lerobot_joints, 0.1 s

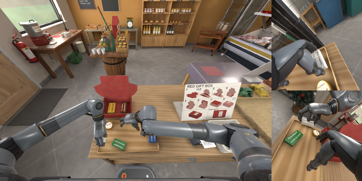R joints 36 47 -73 127 37 -51 15, 378 38 924, 0 0 -100, 31 95 0, 96, tips 17 -11 122, 29 104 124, 6 106 125, -13 40 67. L joints 22 58 -45 99 -95 100 49, 327 220 895, 0 1 -100, 97 24 0, 74, tips 16 -2 124, 28 -93 125, 6 -93 125, -13 -42 57. Torso joints 765. Base. Head 0 46. Camera 131 0 1521, 70 0 -72, 0 -100 0
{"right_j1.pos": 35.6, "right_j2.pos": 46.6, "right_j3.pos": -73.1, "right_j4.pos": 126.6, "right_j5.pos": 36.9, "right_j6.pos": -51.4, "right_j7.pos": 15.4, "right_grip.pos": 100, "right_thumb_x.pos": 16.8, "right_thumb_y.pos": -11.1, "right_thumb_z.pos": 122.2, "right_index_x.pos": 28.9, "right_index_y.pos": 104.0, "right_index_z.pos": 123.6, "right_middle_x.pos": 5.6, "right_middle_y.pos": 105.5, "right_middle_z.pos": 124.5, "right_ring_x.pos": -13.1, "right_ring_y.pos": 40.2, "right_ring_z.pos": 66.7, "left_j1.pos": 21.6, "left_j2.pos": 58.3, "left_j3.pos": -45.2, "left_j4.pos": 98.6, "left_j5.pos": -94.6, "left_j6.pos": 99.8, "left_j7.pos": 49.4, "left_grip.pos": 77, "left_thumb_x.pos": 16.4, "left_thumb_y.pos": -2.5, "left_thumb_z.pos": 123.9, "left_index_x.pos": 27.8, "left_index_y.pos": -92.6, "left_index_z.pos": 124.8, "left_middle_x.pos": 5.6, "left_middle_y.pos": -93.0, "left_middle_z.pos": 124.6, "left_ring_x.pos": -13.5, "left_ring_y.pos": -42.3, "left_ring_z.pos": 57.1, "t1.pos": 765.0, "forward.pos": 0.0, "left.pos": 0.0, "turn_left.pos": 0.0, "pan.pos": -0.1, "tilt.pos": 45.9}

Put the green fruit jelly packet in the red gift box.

{"right_j1.pos": 35.3, "right_j2.pos": 45.8, "right_j3.pos": -73.5, "right_j4.pos": 126.7, "right_j5.pos": 35.8, "right_j6.pos": -52.0, "right_j7.pos": 16.0, "right_grip.pos": 100, "right_thumb_x.pos": 16.9, "right_thumb_y.pos": -12.7, "right_thumb_z.pos": 121.7, "right_index_x.pos": 28.7, "right_index_y.pos": 105.7, "right_index_z.pos": 123.0, "right_middle_x.pos": 5.6, "right_middle_y.pos": 106.8, "right_middle_z.pos": 124.4, "right_ring_x.pos": -13.1, "right_ring_y.pos": 40.4, "right_ring_z.pos": 67.4, "left_j1.pos": 19.0, "left_j2.pos": 60.7, "left_j3.pos": -39.9, "left_j4.pos": 98.7, "left_j5.pos": -90.8, "left_j6.pos": 99.5, "left_j7.pos": 52.6, "left_grip.pos": 61, "left_thumb_x.pos": 18.8, "left_thumb_y.pos": -35.9, "left_thumb_z.pos": 120.7, "left_index_x.pos": 26.8, "left_index_y.pos": -75.9, "left_index_z.pos": 124.9, "left_middle_x.pos": 5.6, "left_middle_y.pos": -76.2, "left_middle_z.pos": 122.7, "left_ring_x.pos": -13.3, "left_ring_y.pos": -41.5, "left_ring_z.pos": 57.6, "t1.pos": 764.4, "forward.pos": 0.1, "left.pos": 0.0, "turn_left.pos": 0.0, "pan.pos": 0.0, "tilt.pos": 45.9}
